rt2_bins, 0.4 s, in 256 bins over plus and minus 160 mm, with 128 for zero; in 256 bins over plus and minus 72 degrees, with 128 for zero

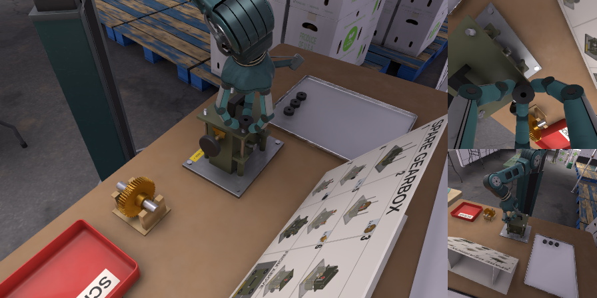R 257 -432 175, 0 0 -100, -43 -90 0, 23, tips 0 -20 151, 19 11 151, -16 9 150. Base. Camera 120 -893 571, 14 69 -70, 98 -19 1

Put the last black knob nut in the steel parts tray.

0 128 129 139 128 128 100 241 128 127 129 128 128 128 128 129 128 128 128 128
